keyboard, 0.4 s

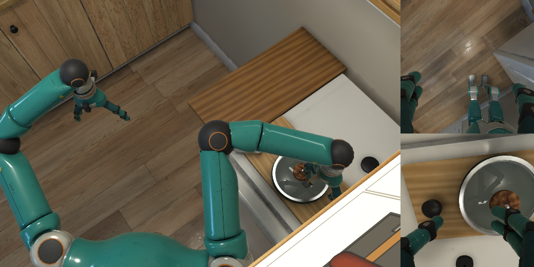R 265 1189 379, 1 100 0, -53 1 85, 69, tips 0 -44 145, 12 42 146, -12 42 146. L -384 1077 576, 0 100 0, 100 0 -10, 126, tips 0 75 145, 12 -74 147, -12 -74 147. Base. Camera 2141, -7 90 42, 100 8 0

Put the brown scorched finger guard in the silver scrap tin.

R> a34 r5 w51
